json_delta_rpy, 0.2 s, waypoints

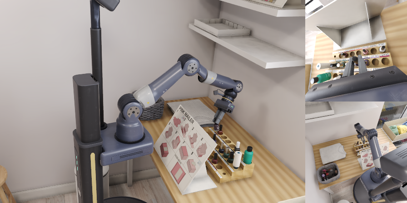R 534 -116 207, -58 -17 -80, -3 98 -20, 15. Base. Camera -482 -1271 1034, 42 80 -44, 89 -45 4

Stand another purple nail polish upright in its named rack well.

{"arm": {"position": {"x": 1.7, "y": -27.0, "z": -22.7}, "rotation": {"roll": 6.7, "pitch": 2.0, "yaw": 1.6}, "grip": 0.10}, "base": {"forward": 0.1, "left": 0.0, "turn_left": 0.0}}
